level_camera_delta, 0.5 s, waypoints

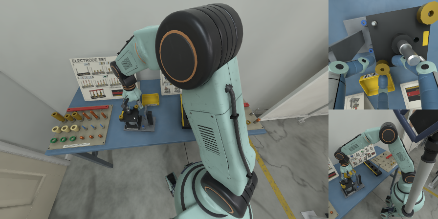R -165 511 389, 0 100 -1, -75 0 67, 36, tips 0 -26 147, 23 12 147, -23 13 146. Base. Head -24 54. Camera 1520, 0 81 58, 100 0 0

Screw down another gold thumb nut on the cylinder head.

R501500500500500500484t500507500i492496500m507496500 B500500500 E501500
